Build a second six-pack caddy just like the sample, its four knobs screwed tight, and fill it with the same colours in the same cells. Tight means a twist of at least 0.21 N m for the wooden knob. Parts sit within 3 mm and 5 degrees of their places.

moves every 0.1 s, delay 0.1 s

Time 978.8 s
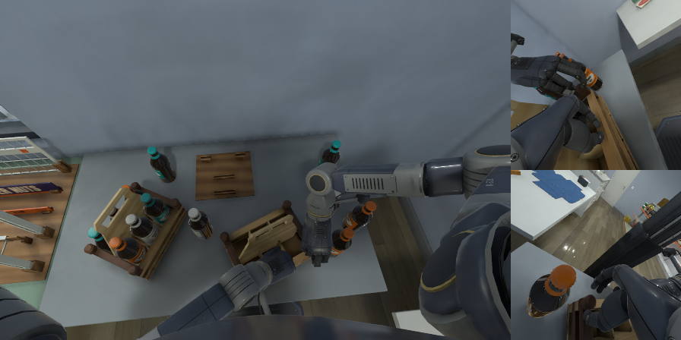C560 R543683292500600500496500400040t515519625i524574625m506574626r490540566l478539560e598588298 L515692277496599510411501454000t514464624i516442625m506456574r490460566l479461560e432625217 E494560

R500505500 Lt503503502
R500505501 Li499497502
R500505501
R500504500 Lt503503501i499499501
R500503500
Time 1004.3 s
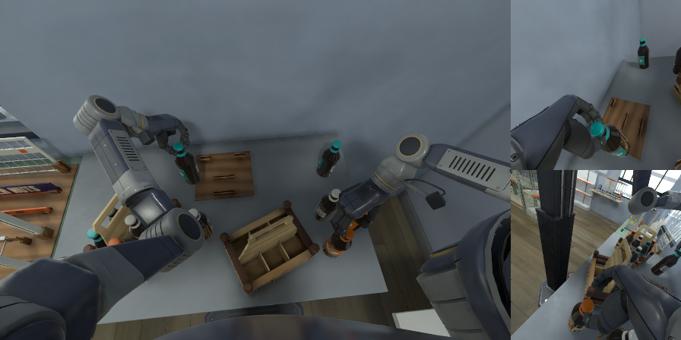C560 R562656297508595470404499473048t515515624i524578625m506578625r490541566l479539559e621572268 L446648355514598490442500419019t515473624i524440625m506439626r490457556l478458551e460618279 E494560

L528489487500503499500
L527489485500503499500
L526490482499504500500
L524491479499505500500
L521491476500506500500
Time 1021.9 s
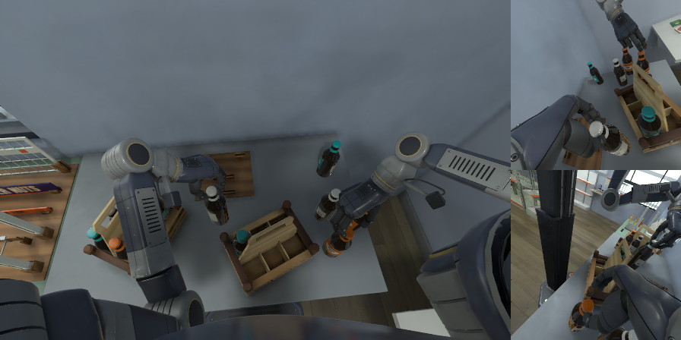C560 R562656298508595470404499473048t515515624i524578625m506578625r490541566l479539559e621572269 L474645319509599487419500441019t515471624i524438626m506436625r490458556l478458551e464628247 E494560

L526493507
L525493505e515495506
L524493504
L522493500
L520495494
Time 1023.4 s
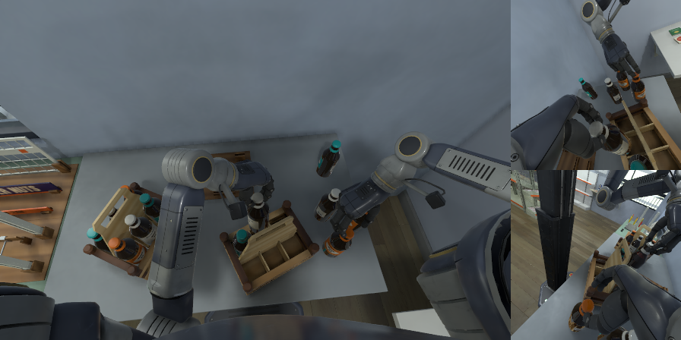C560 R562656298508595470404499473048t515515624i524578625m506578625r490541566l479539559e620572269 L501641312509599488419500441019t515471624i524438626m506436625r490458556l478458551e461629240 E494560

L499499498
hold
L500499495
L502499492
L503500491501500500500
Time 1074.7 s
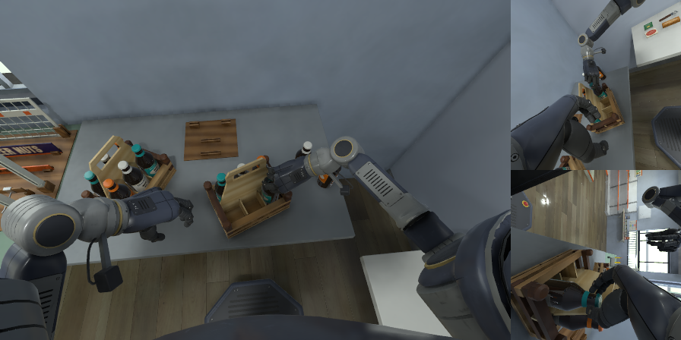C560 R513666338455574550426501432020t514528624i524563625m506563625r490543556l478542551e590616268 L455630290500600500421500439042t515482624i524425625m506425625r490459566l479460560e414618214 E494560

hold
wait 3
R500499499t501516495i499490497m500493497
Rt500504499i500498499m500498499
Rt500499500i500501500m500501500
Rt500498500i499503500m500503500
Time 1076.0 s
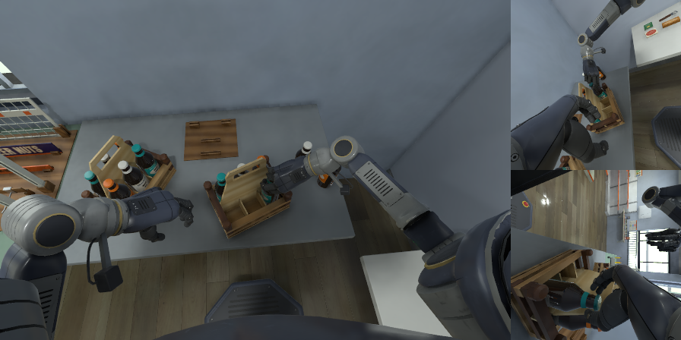C560 R512665338455574550427501432039t515519625i524573626m507573626r490542558l478541552e590616268 L455630290500600500421500439042t515482624i524425625m506425625r490459566l479460560e414618214 E494560

R501500499l501498504
Rr500500504l500498503
Rr500500502
Rr500500502l500500502
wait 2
Rl500501501
hold
R500500499l500500501
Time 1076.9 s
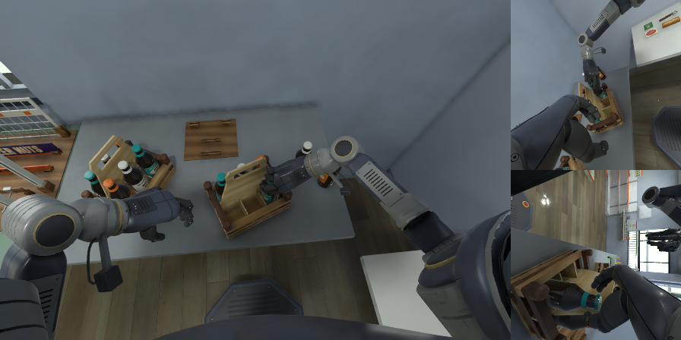C560 R513665338455574550427501432045t515517625i523576626m507577626r490540566l478539560e590616268 L455630290500600500421500439042t515482624i524425625m506425625r490459566l479460560e414618214 E494560

hold
hold
R500491497
R501481495
R503478496
R505479497500501500500
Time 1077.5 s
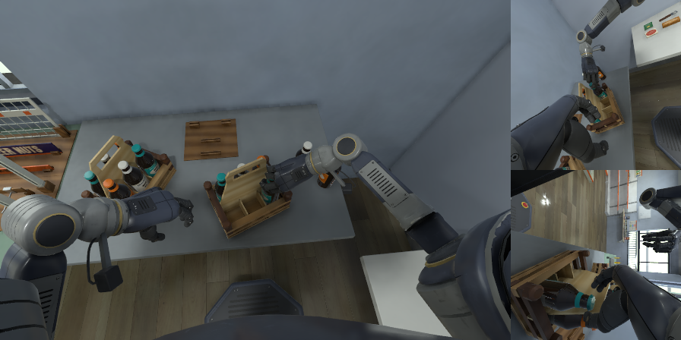C560 R513659337455574550427501432045t515517625i523576626m507577626r490540566l478539560e592615267 L455630290500600500421500439042t515482624i524425625m506425625r490459566l479460560e414618214 E494560

R510483501500503500500
R516487505500506501500e508496493
R521490508500509502500e507497489
R525492510501510501500
R528493513501511501500
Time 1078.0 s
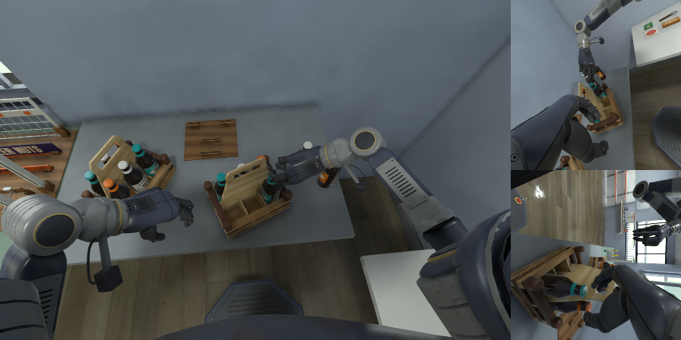C560 R523653341461573555419500442045t515517625i523576626m507577626r490540566l478539560e596614262 L455630290500600500421500439042t515482624i524425625m506425625r490459566l479460560e414618214 E494560

R529494515501511501500
R525497518501511501500
R521500522501510501500
R516502525501509500500e502497510
R512502528501508500500e502496514
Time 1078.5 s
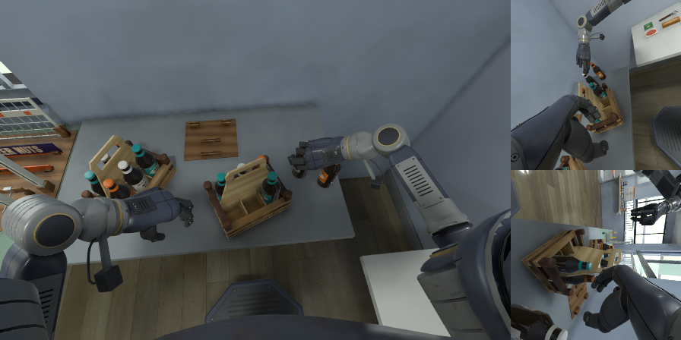C560 R535651351470572563410499457045t515517625i523576626m507577626r490540566l478539560e596614260 L455630290500600500421500439042t515482624i524425625m506425625r490459566l479460560e414618215 E494560

R510503527501508500500e499497515
R509504525501508500500e498498513
R508505522501507500500
R506507518501506500500
R504510512501504500500
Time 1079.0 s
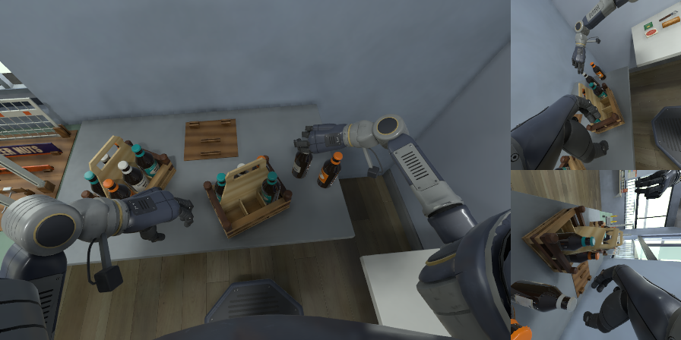C560 R541655366480571567404500471045t515517625i523576626m507577626r490540566l478539560e595612269 L455630290500600500421500439042t515482624i524425625m506425625r490459566l479460560e414618214 E494560

R503512507501502500500
R502508503
hold
hold
hold
R500504499
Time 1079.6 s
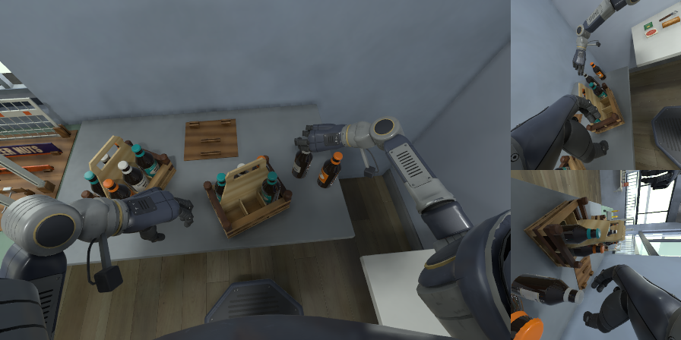C560 R542658369481571568404500473045t515517625i523576626m507577626r490540566l478539560e594613270 L455630290500600500421500439042t515482624i524425625m506425625r490459566l479460560e414618214 E494560

R501509500
R501512501
R500513501
R500514500
R500513499
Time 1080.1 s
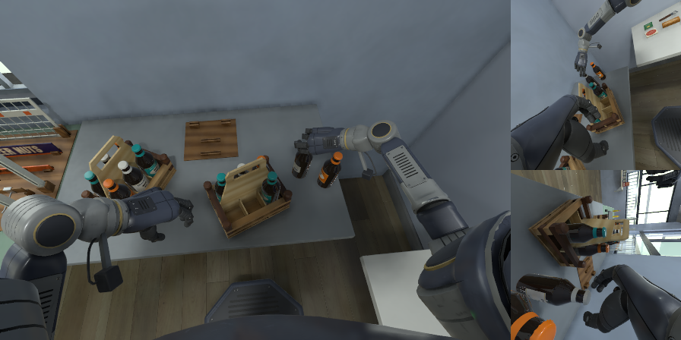C560 R543663369481571568404500473045t515517625i523576626m507577626r490540566l478539560e592614271 L455630290500600500421500439042t515482624i524425625m506425625r490459566l479460560e414618214 E494560

R500512499e498501502
R499510499e499500502
R499506499
hold
hold
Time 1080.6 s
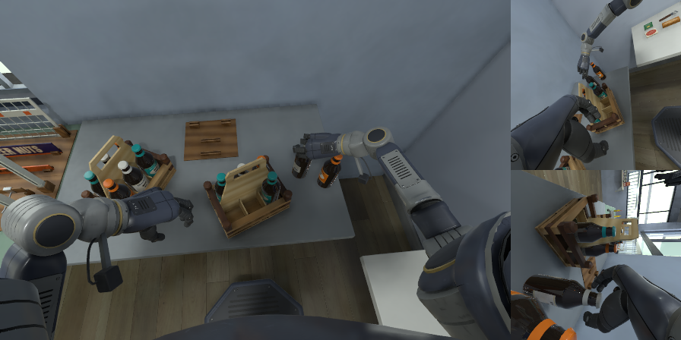C560 R542669369481571568404500473045t515517625i523576626m507577626r490540566l478539560e590615271 L455630290500600500421500439042t515482624i524425625m506425625r490459566l479460560e414618214 E494560

hold
Rt500506500i500495500m500494500
hold
Ri500495500m500494500
Rt500505500i500495500m500494500
Rt500505500i500495500m500494500
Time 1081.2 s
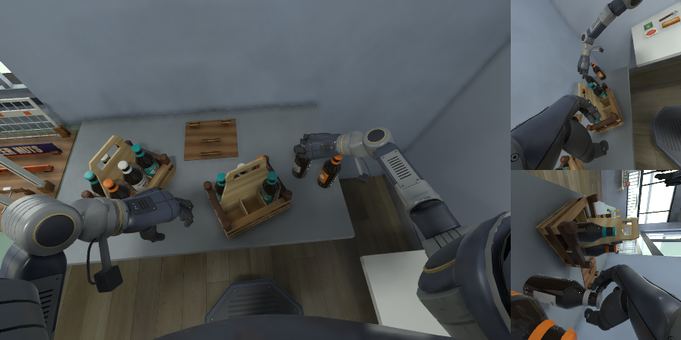C560 R542669369481571568404500473032t515523625i523570626m507569626r490540566l478539560e590615271 L455630290500600500421500439042t515482624i524425625m506425625r490459566l479460560e414618214 E494560

Rt500505500i500494500m500494500
Rt500505500i500494500m500494500
Rt500505500i500499500m500494500
Rt500501499m500497499
Rt501511497i499493498m499496498r500500499l500500499
Rt502520494i499488497m499491496r500500497l501500497
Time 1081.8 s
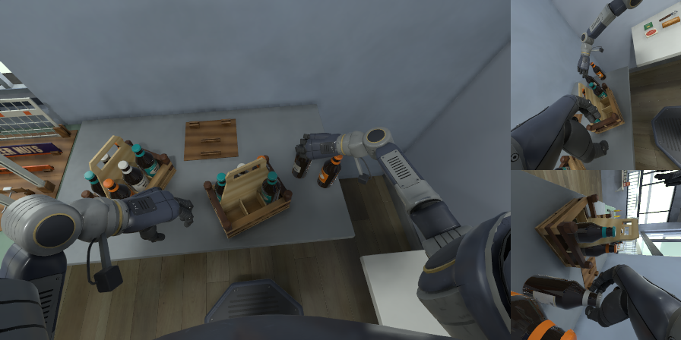C560 R542669369481571568404500473023t515526625i524567626m507562626r490540566l478539560e591615271 L455630290500600500421500439042t515482624i524425625m506425625r490459566l479460560e414618214 E494560

Rt503527490i498485495m499488494
Rr500500497l501501497
R501494499t503526491i498485496r500500497l501501497
R500486499i498485495
R500479499r500500497l500500498
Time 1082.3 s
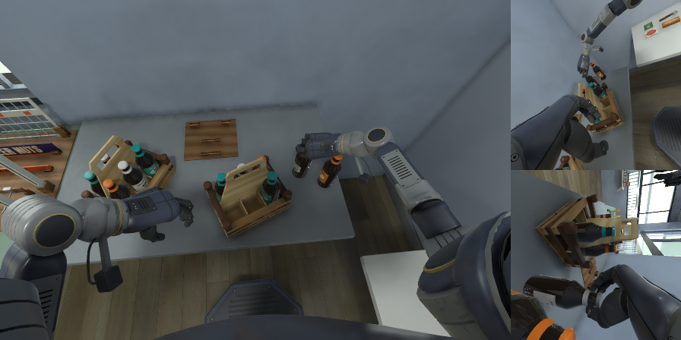C560 R542667369481571568404500473020t516529624i524565626m506561625r490540561l479540555e591615271 L455630290500600500421500439042t515482624i524425625m506425625r490459566l479460560e414618214 E494560

R500476498
R500476497t502526491r500501497l500500498
R500478498
R500478499e509493502
R501476499r500501498l500501499e510492502
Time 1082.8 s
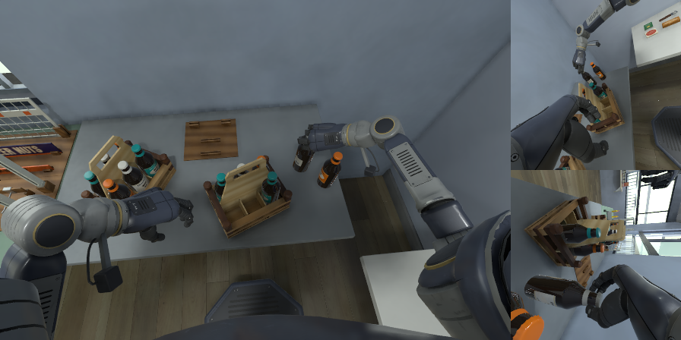C560 R543657369481571568404500473020t516529624i524565626m506561625r490541558l479540553e594613270 L455630290500600500421500439042t515482624i524425625m506425625r490459566l479460560e414618214 E494560

R500476496e508493500
R499477492e507495497
R499480487t501526491r499501499l500501499e506497493
R499482483500499500500
R500483480500498500500
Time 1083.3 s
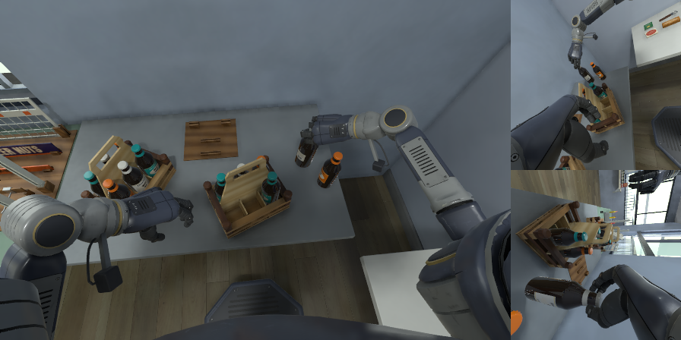C560 R543646366481571568404500473020t515529624i524565626m506561625r490542556l478541551e598610268 L455630290500600500421500439042t515482624i524425625m506425625r490459566l479460560e414618214 E494560

R500485476500497500500
R499486474500497500500
R499486473500498500500e504500481
R497487472500498500500e504500481
R495488471500497500500e501501481
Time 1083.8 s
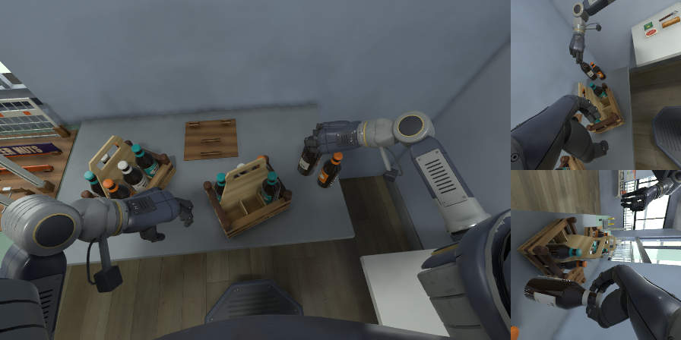C560 R542638351478571567405500468019t515529624i524565626m506561625r490543556l478542551e600611256 L455630290500600499421500439042t515482624i524425625m506425625r490459566l479460560e414618214 E494560

R492490471500496500500e499502481
R490493471500496500500e498502481
R488497470500496500500e496503480
R486498470500496500500e495503480
R486499470500497500500e496502480
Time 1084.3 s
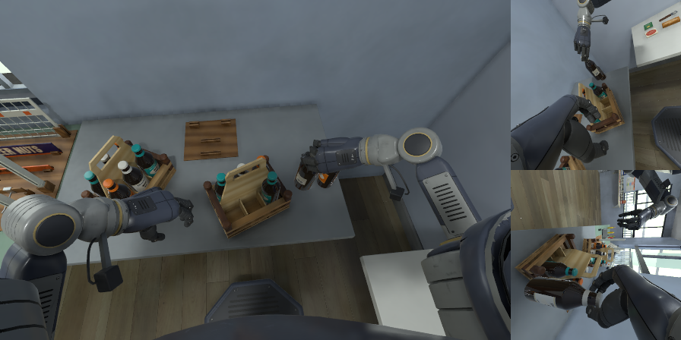C560 R536635336473571566408501462019t515529624i524565626m506561625r490543556l478542551e598612245 L455630290500600500421500439042t515482624i524425625m506425625r490459566l479460560e414618214 E494560

R486499471500497500500e500498481
R485499473500496500500e507491486
R483500475e513486492
R481502479499498501500e514486496
R479502482e513487501
